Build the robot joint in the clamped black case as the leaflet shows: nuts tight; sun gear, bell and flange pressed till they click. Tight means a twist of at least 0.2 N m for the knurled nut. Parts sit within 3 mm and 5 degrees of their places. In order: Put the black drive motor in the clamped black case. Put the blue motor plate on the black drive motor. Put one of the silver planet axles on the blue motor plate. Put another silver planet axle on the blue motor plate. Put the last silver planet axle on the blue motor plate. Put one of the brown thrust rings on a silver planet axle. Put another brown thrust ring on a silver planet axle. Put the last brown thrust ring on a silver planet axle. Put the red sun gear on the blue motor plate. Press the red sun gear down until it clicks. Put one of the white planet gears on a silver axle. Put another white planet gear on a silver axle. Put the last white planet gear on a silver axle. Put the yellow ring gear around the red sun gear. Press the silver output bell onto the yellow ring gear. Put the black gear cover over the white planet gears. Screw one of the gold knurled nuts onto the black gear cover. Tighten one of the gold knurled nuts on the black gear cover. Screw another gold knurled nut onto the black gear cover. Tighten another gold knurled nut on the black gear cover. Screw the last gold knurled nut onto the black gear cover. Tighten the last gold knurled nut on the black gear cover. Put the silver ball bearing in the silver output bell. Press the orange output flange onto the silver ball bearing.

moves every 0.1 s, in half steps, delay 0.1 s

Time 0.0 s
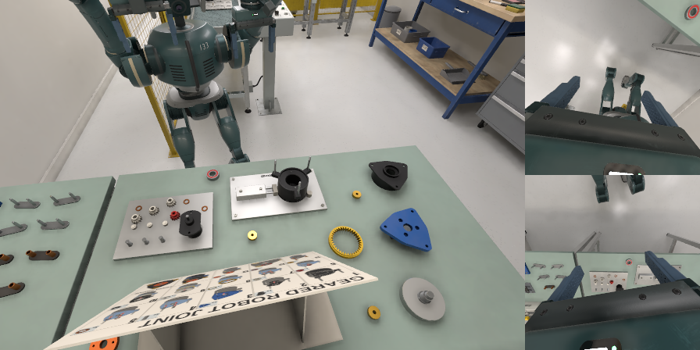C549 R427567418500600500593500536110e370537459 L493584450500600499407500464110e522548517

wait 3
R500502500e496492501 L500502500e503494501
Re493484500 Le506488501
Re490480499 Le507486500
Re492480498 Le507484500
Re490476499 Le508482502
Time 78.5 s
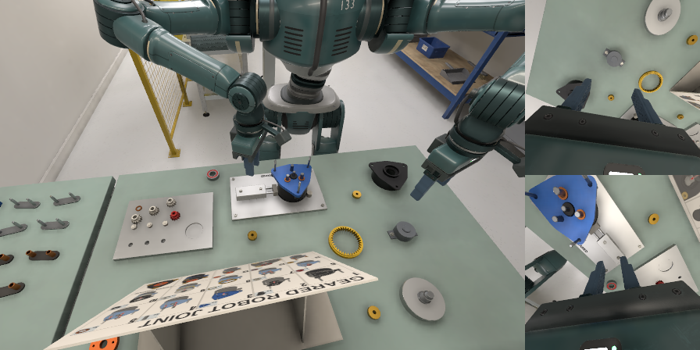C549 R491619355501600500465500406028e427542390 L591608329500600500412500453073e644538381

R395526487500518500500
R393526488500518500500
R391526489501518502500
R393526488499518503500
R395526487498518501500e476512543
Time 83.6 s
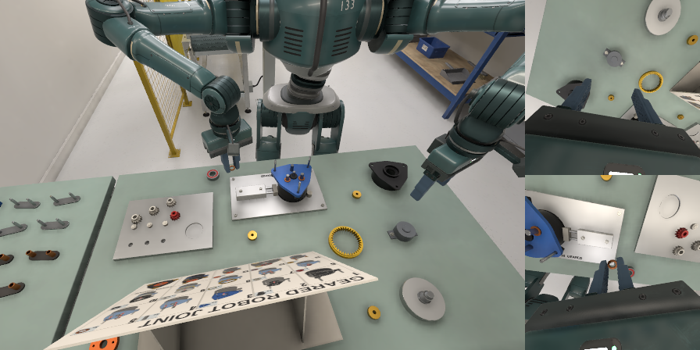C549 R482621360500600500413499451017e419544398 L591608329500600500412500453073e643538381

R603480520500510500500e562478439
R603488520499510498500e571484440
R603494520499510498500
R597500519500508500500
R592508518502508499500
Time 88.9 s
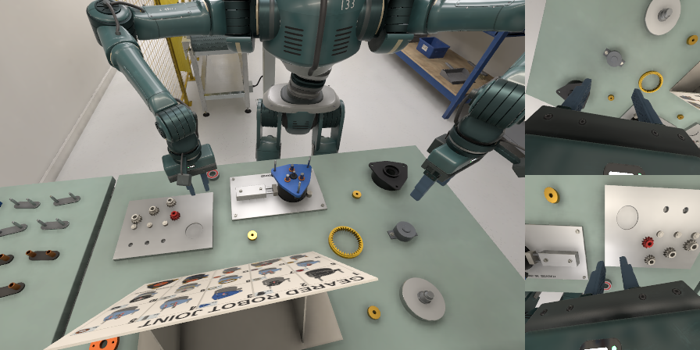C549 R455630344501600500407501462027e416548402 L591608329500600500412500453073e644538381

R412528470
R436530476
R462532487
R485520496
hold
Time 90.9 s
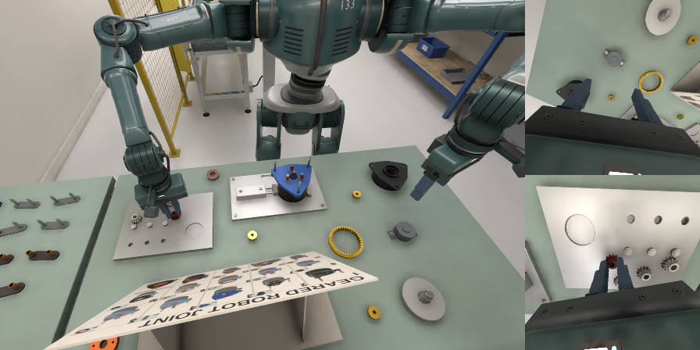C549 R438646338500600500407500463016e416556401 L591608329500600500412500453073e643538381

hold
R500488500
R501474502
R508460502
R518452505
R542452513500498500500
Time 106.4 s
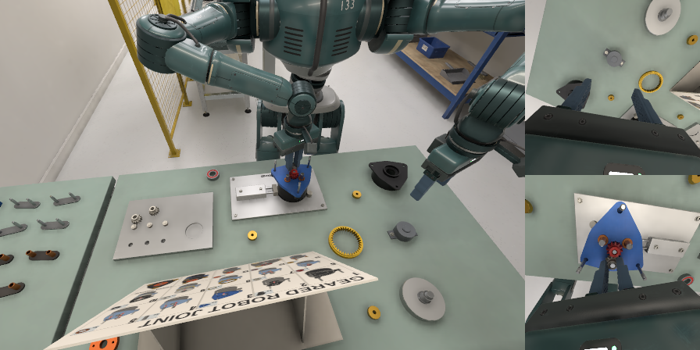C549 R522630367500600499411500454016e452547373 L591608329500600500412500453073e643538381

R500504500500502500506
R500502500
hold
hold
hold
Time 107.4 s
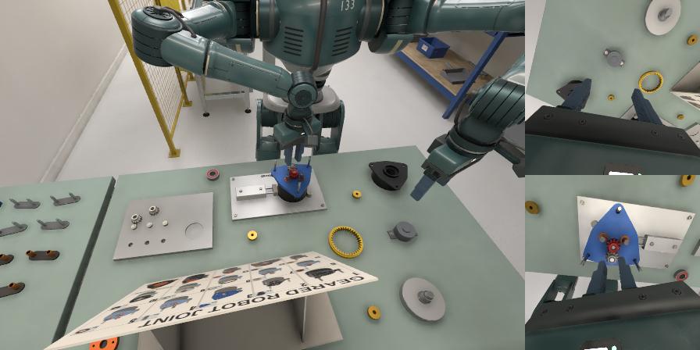C549 R521622367500600499411500454022e451544374 L591608329500600500412500453073e643538381

R422478478e433484540
R404494473
R402500472
R402506472
R399508472501500502500
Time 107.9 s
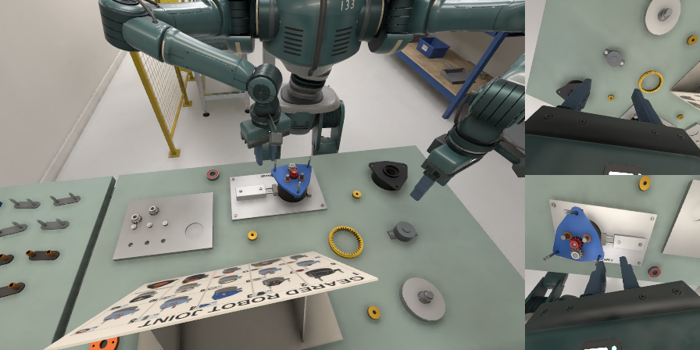C549 R499618361501600499411500454027e433541385 L591608329500600500412500453073e644538381

R402514472
R402518472
R401520470e459512550
R402520472e469510543
R402520472
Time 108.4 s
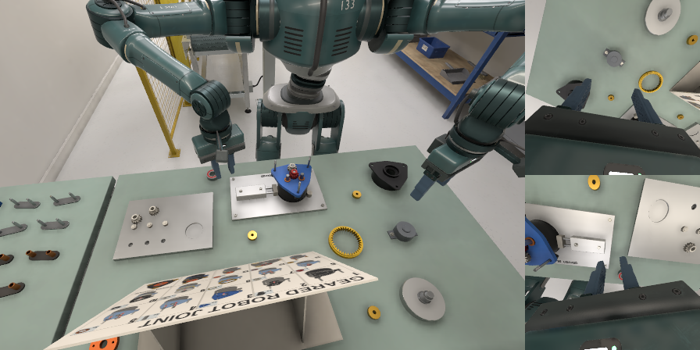C549 R472622353500600500411500454027e418546399 L591608329500600500412500453073e644538381

R402520472
R402520472
R402520472
R403520471500500500500
R403520471
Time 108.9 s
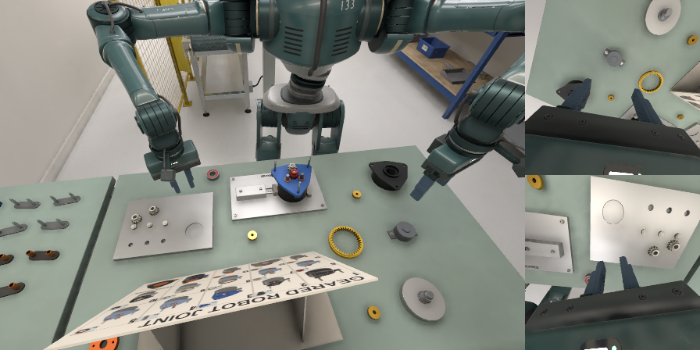C549 R445628346500600500411500454027e412550409 L591608329500600500412500453073e644538381

R403520471e498506504
R403520471e502502496
R401518470
R407520473
R432526481
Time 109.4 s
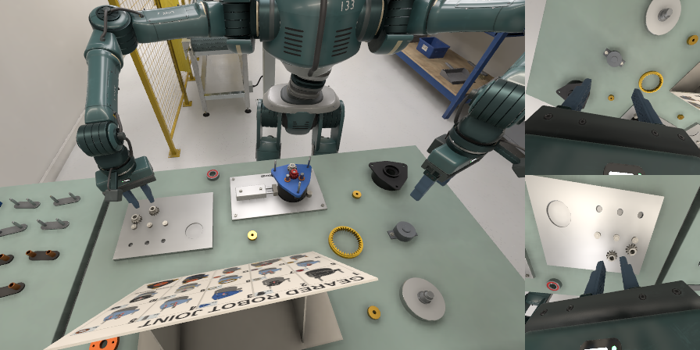C549 R416634337501600500411501454027e412554408 L591608329500600500412500453073e644538381

R464528490
R485518496
hold
hold
hold
R499514498500504500500
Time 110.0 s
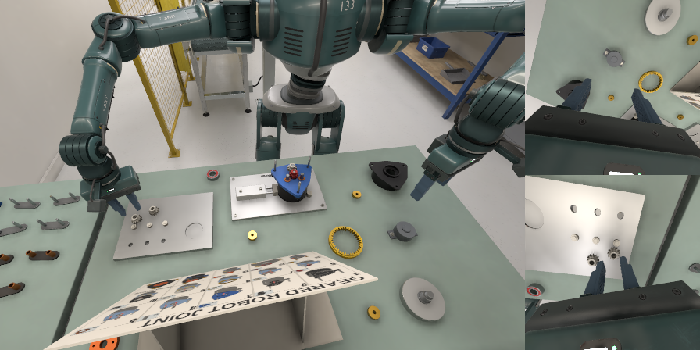C549 R411638336500600500411500454027e413556406 L591608329500600500412500453073e644538381

R498528497500510500500
R498536497500510500500
R501536497500506500500
R499526498500504500500
R500516500
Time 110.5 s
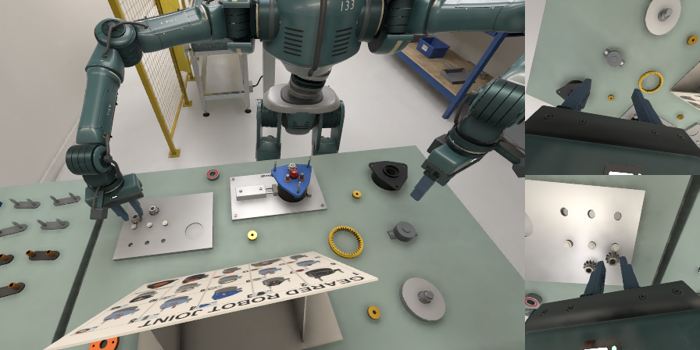C549 R411645336500600500409500460027e414558404 L591608329500600500412500453073e644538381

R500508500
hold
hold
R500500500500500500481
hold
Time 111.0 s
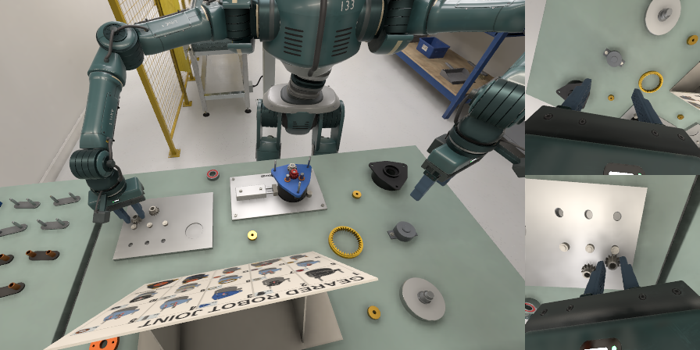C549 R411647336500600500408500461027e415559403 L591608329500600500412500453073e644538381

hold
hold
hold
hold
R500486500
R503472501
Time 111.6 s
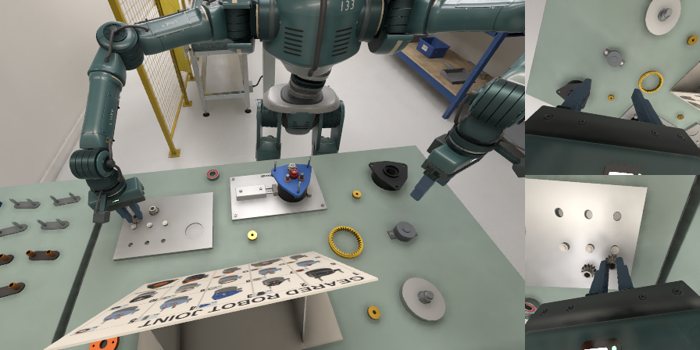C549 R411647336500600500408500461016e415559403 L591608329500600500412500453073e644538381

R511458502500498500500
R522452504500496500500
R548456511500490500500
R576466516500486500500
R595472520500482500500e497478507
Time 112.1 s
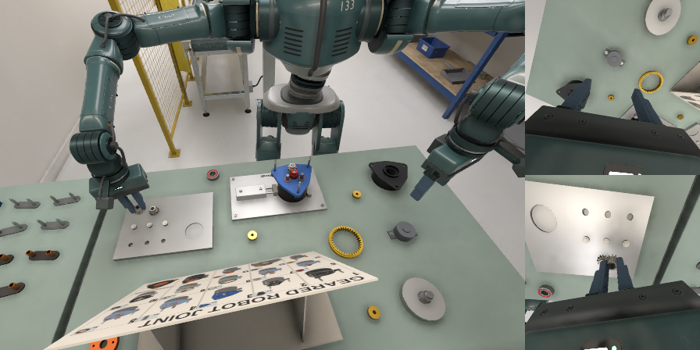C549 R419636337500600499410500456016e413555407 L591608329500600500412500453073e644538381

R601472521502482499500
R603474520502482499500
R605474521502480499500
R605474521500480500500
R605474523500480500500e517484474
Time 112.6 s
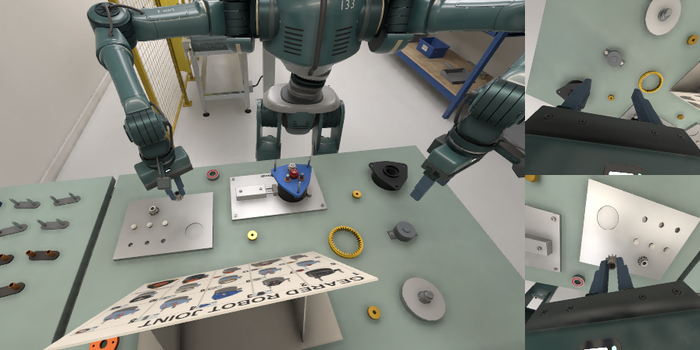C549 R447628343500600500420500441016e413551407 L591608329500600500412500453073e643538381

R605474521500480500500e522476468
R603474520502482499500
R604474522502482499500
R605474523500480500500
R604472522500480500500
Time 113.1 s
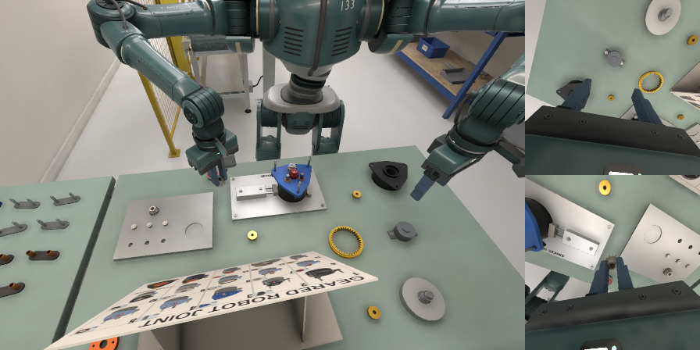C549 R475621349500600500432500427016e420546397 L591608329500600500412500453073e643538381

R605474521502480499500
R604478519502482499500e559478448
R604484522500482500500e566480448
R607490522499480498500e570486450
R605498521499480498500e580494451
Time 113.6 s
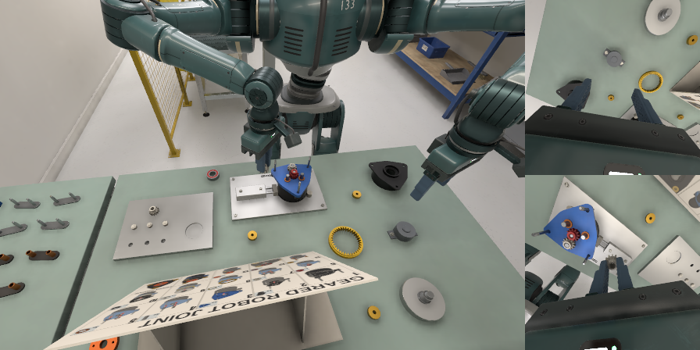C549 R503615354499600500446500416016e435541383 L591608329500600500412500453073e643538381

R603500520500480500500
R593506520500482500500
R568522515501488497500
R539536508501494497500
R516536502
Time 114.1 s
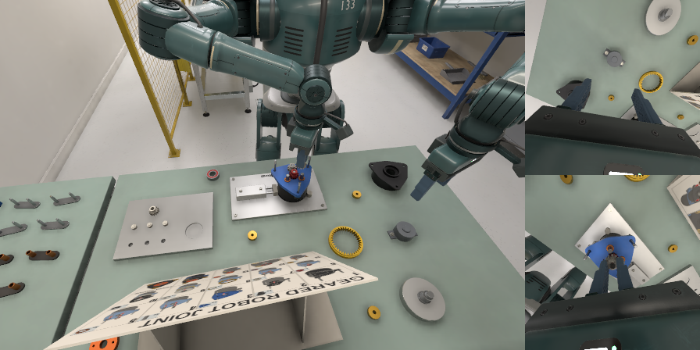C549 R527618359500600500459500409016e455541372 L591608329500600500412500453073e643538381

R504530499
R500516500
hold
hold
R499504498500498500500
R499510498
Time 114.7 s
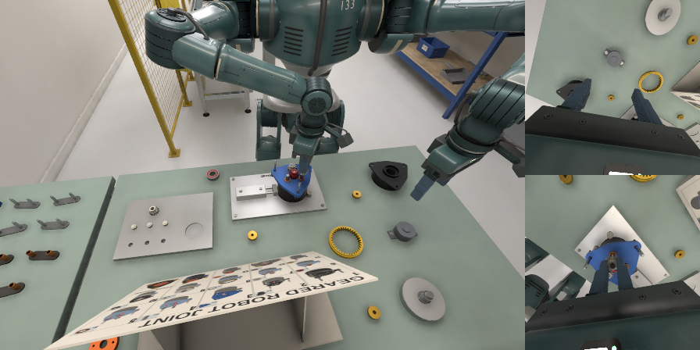C549 R528623359501600500460500409016e457545371 L591608329500600500412500453073e643538381

R497512499
R500514500
R500514500
R500516500
R500516500
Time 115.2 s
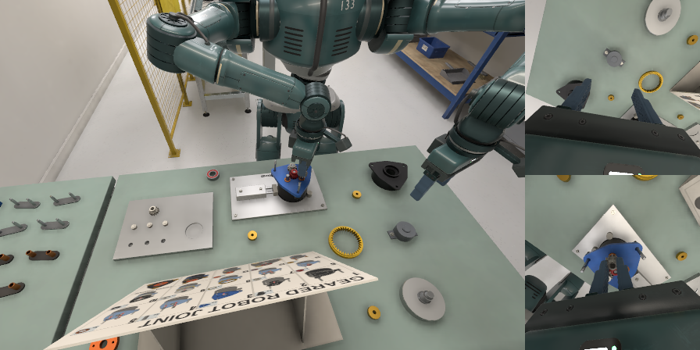C549 R528626359501600500460500408016e457546371 L591608329500600500412500453073e643538381

R500514500
R500512500
R500510500
hold
hold
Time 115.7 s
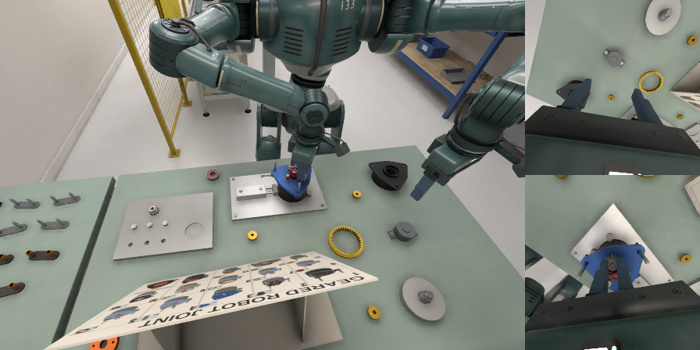C549 R528630359501600500460500408016e458548370 L591608329500600500412500453073e644538381

R500502500500500500510
R500502500500500500507
hold
hold
hold
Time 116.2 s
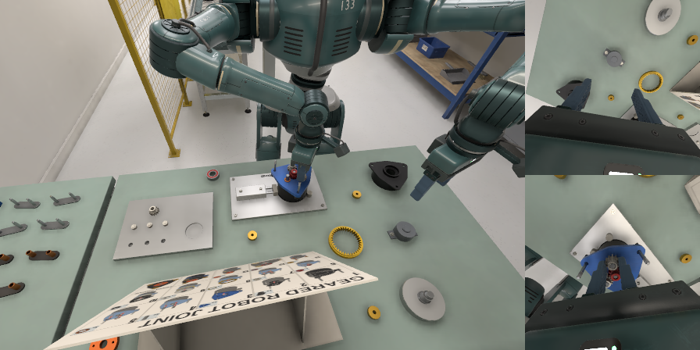C549 R528630359501600500460500408023e458549370 L591608329500600500412500453073e643538381

hold
R500488500
R500472500
R494448499e491462508
R484434498500498500505e480458513
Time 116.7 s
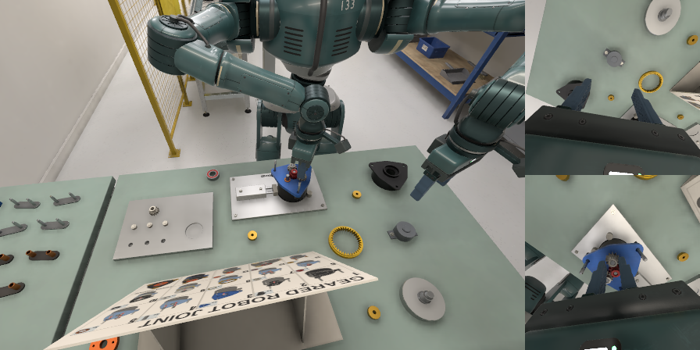C549 R528626359501600500460500408023e457547370 L591608329500600500412500453073e643538381

R451452495500494500500
R417482488501490502500
R397496483501488502500
R392500483500488500500
R393504485500488500500
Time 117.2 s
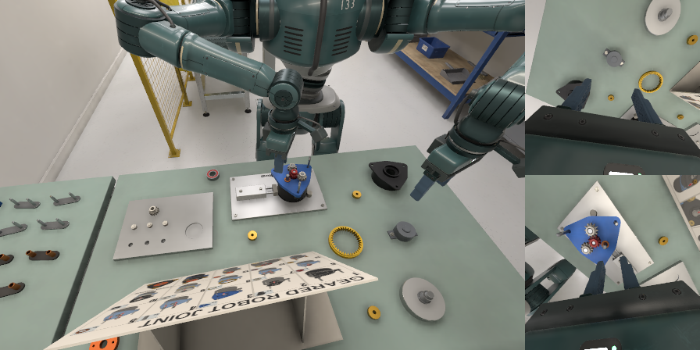C549 R509618356500600500468500405028e443542378 L591608329500600500412500453073e643538381

R395508484501488502500
R397514483501488502500e438510554
R395520484500488500500e444508557
R395522484498488501500
R395524484499488503500
